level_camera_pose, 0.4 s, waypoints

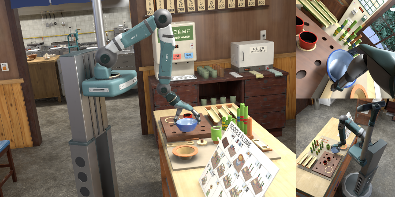R 161 610 1630, 0 100 0, 100 0 2, 96, tips 16 -17 120, 21 112 121, 4 109 124. Base. Camera 736, -2 27 96, 100 8 0
R540652657500600500600500502096t500500500i500500500m500500500 B500500500

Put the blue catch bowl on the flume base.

R531649681499600500596501526096t498514503i500483505m500491501 B500500501
